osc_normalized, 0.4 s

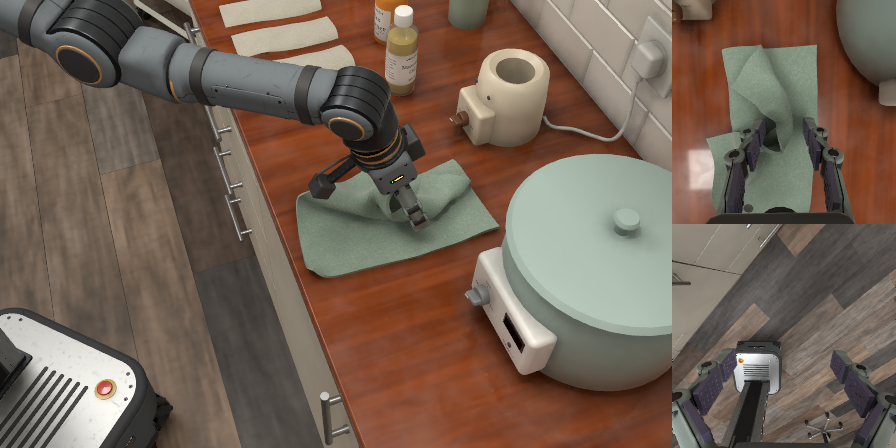R 641 -216 944, 0 0 -100, 0 -100 0, 106. L 727 342 935, 24 24 -94, 72 -69 0, 47. Camera 916 -246 1707, -28 53 -80, 90 43 -3

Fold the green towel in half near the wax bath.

[0.000, 0.000, 0.000, 0.000, 0.000, 0.000, -1.00, -0.037, 0.033, 0.158, -0.025, 0.056, -0.161, 0.20]
